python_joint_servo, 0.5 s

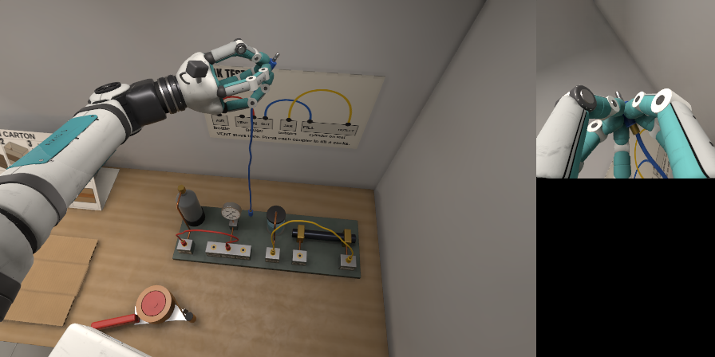R joints -20 3 110 -102 70 -65, 650 -28 716, 69 -73 4, 3 -3 -100, 14, tips 0 -13 142, 9 -3 140, 13 10 143, -13 10 143, -9 -3 140. Torso joints 788. Base. Camera 235 -199 1069, 49 19 -85, 37 -93 0
arm.servo_j([-0.351, 0.045, 1.919, -1.774, 1.215, -1.128])
arm.gripper.move(0.014)
arm.move_thumb(0.000, -0.013, 0.142)
arm.move_index(0.009, -0.003, 0.140)
arm.move_middle(0.013, 0.010, 0.143)
arm.move_ring(-0.013, 0.010, 0.143)
arm.move_little(-0.009, -0.003, 0.140)
torso.move(0.788)
base.move(0.000, 0.000, 0.000)

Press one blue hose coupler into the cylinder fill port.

arm.servo_j([-0.369, -0.064, 2.049, -1.744, 1.257, -1.120])
arm.gripper.move(0.001)
arm.move_thumb(0.000, -0.011, 0.141)
arm.move_index(0.006, -0.002, 0.138)
arm.move_middle(0.004, 0.005, 0.138)
arm.move_ring(-0.003, 0.005, 0.138)
arm.move_little(-0.007, -0.003, 0.139)
